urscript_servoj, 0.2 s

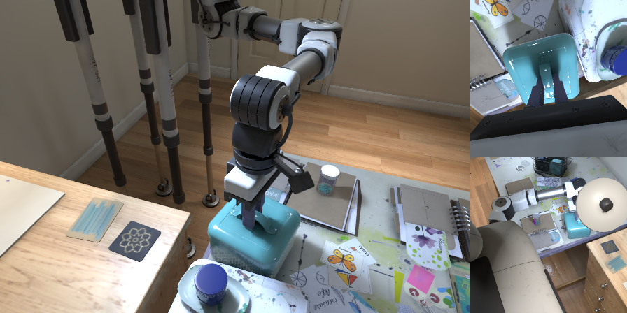R joints 28 94 87 76 89 93 91, 500 -563 101, 4 -4 -100, -26 -97 3, 18. Torso joints 545. Camera 563 -915 528, -21 74 -63, 95 30 3
servoj([0.4828, 1.6483, 1.5164, 1.3193, 1.5520, 1.6160, 1.5951])
rq_move(214)
set_torso([0.545])

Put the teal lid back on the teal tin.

servoj([0.4805, 1.6447, 1.5207, 1.3258, 1.5586, 1.6079, 1.5935])
rq_move(255)
